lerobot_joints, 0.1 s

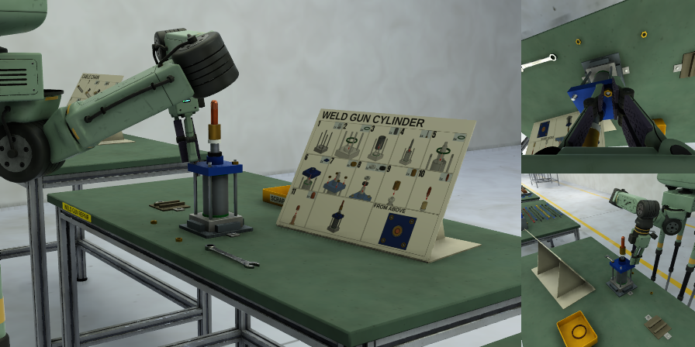R joints 45 113 -73 117 -69 98 -90, 623 106 174, 11 -11 -99, 27 96 -7, 13. Torso joints 570. Base. Camera -194 -1353 408, 56 81 -17, 82 -57 0
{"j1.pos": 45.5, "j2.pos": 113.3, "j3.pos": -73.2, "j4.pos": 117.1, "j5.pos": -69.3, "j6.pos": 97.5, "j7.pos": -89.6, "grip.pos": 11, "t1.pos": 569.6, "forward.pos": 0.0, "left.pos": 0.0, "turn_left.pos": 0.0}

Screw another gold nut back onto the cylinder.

{"j1.pos": 45.4, "j2.pos": 113.5, "j3.pos": -73.4, "j4.pos": 117.0, "j5.pos": -69.1, "j6.pos": 97.1, "j7.pos": -60.7, "grip.pos": 8, "t1.pos": 570.2, "forward.pos": 0.1, "left.pos": 0.0, "turn_left.pos": 0.0}
